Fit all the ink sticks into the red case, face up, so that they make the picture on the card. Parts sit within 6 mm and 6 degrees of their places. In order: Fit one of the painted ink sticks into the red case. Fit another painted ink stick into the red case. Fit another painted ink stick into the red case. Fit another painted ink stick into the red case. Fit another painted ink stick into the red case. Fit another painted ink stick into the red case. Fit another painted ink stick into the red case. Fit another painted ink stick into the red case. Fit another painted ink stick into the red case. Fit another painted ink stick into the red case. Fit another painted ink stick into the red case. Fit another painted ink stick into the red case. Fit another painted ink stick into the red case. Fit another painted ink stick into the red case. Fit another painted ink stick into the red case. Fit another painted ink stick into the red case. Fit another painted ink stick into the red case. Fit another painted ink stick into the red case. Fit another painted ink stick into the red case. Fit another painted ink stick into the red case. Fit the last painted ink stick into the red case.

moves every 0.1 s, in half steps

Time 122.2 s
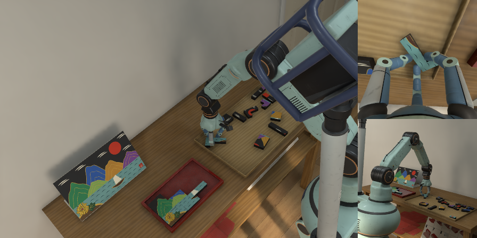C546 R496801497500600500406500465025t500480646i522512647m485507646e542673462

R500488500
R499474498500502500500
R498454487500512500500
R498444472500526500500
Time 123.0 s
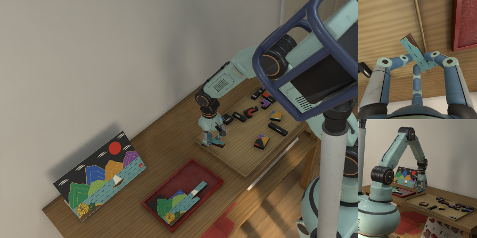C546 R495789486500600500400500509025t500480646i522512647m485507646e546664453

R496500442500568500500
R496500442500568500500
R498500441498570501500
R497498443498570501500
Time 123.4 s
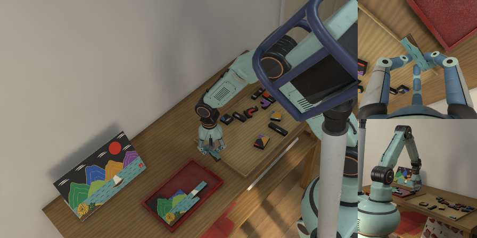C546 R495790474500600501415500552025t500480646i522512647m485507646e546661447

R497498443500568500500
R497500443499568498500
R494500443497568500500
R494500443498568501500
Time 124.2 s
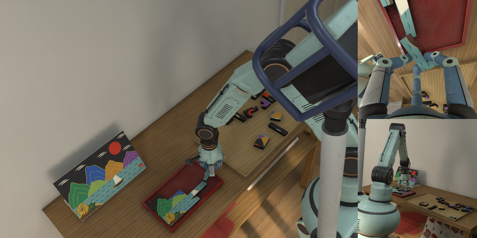C546 R493790448500600500508500600025t500480646i522512647m485507646e544658436

R497512446500542500500
R497516453500522500500
R498514470
R497512485
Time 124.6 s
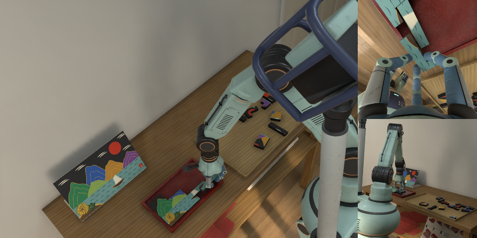C546 R492793438500600501529500596025t500480646i522512647m485507646e542659432

hold
hold
hold
R500506500501502502500
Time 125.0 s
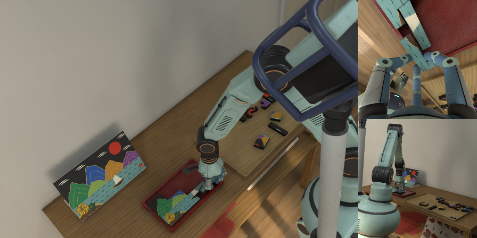C546 R492794438500600500529500596025t500480646i522512647m485507646e541659432

R500512500503502505500
R500514500
R503514500
R501514502
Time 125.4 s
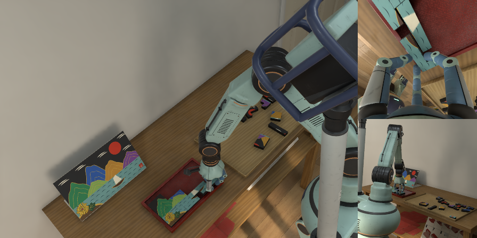C546 R492797438498600502530499596025t500480646i522512647m485507646e540660432

R500514500
hold
R502502499
hold
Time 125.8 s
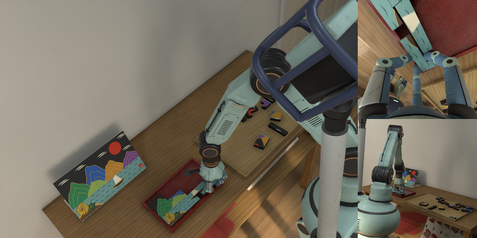C546 R492798437498600502529499596025t500480646i522512647m485507646e539661432

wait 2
Rt500499500i496499499m502500500
Rt500496500i499501499m496504500
Rt500492501i503503500m491507501
Rt500491501i504503500m489508501
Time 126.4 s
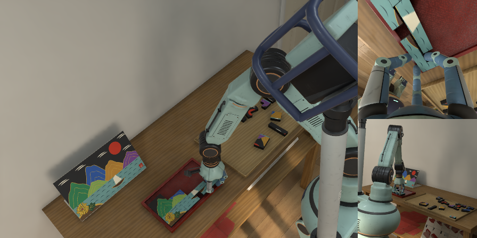C546 R492798438498600502530499596030t500476646i522513647m482509646e539661432

Ri505503500m491507501
Ri503501500m495503500
hold
hold
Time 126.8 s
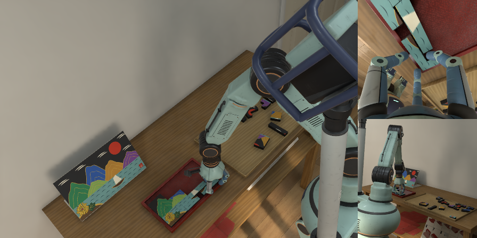C546 R492798437498600502530499596045t500470647i526515647m474515647e539661432

R500494500
R500484500499500498500
R511482505498500497500
R532490514
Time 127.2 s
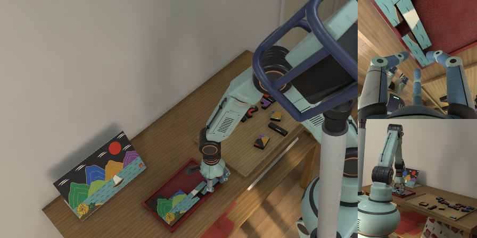C546 R493796438499600501529499596045t500470647i526515647m474515647e541660432

R544498518499500498500
R547500518
R535504515499500498500
R517512507
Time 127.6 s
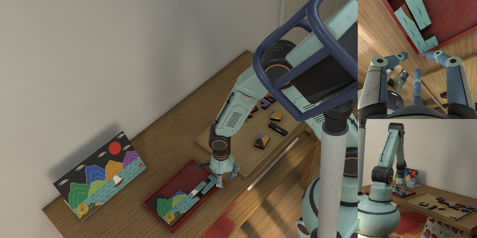C546 R503796442500600500530500596045t500470647i526515647m474515647e545657435

R502514499
R493510493
R489504491
R488502489
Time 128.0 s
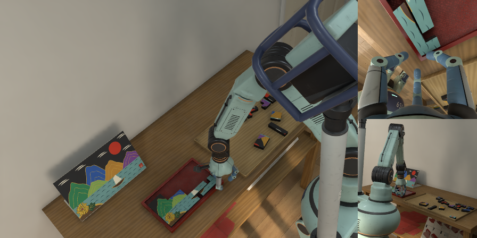C546 R501798441500600500529500596045t500470647i526515647m474515647e543659435

R488500489
R488500489
R490502490
R494502492
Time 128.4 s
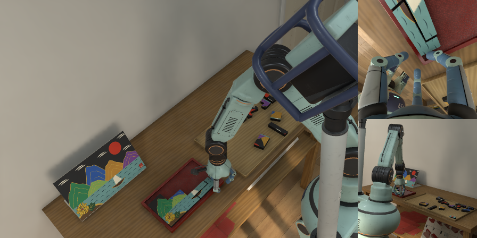C546 R499798438500600500529500596045t500470647i526515647m474515647e541659433

R498498497
R500496500
R502492503
R503488505
